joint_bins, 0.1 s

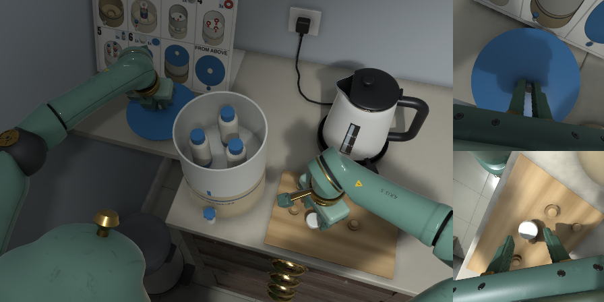R joints 101 62 -109 119 -122 91 84, 405 -288 65, 0 0 -100, 81 58 -1, 50. L joints 89 13 -89 51 101 -87 65, 666 133 73, 26 0 -97, 0 -100 0, 12. Torso joints 358. Camera 60 -184 919, 49 12 -86, 14 -99 -6

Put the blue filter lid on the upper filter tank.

128 128 128 128 128 128 128 116 132 129 130 130 132 121 131 1 128
